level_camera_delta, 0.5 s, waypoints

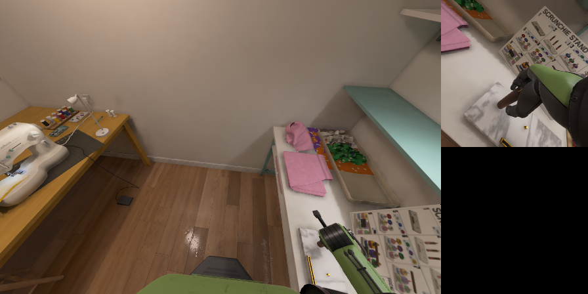R 450 712 117, -1 100 0, 100 1 8, 39, tips 15 20 124, 24 74 125, 6 74 125, -10 40 66. Base. Head 5 48. Camera 1577, 0 74 67, 100 0 0

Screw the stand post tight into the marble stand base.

R500501500501433499499t500500500i500500500m501500500r500500500 B500500500 E500501
